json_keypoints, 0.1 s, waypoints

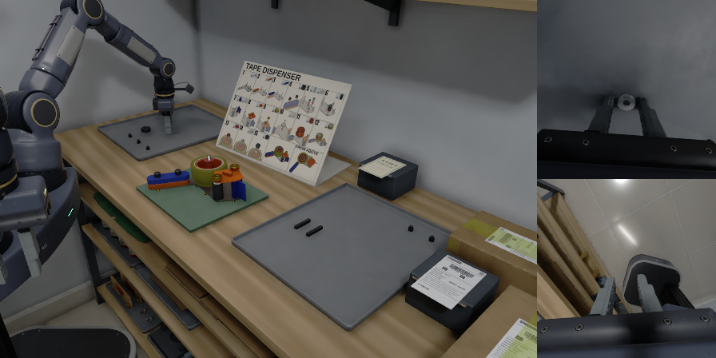R 336 -399 231, 0 0 -100, -94 -34 0, 30. L 306 629 16, 0 0 -100, 14 -99 0, 35. Base. Camera 664 -846 607, 0 88 -47, 100 0 0
{"right": {"points": [335.5, -398.7, 350.7, 359.3, -390.3, 230.8, 312.4, -407.3, 230.7]}, "left": {"points": [306.7, 628.9, 136.2, 310.0, 601.4, 16.3, 302.1, 655.8, 16.2]}, "base": [0.0, 0.0, 0.000]}

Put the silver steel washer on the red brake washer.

{"right": {"points": [335.5, -399.3, 350.4, 359.3, -390.8, 230.4, 312.4, -407.8, 230.3]}, "left": {"points": [306.8, 627.7, 136.2, 309.5, 607.7, 16.2, 303.8, 647.4, 16.2]}, "base": [0.0, 0.4, -0.001]}
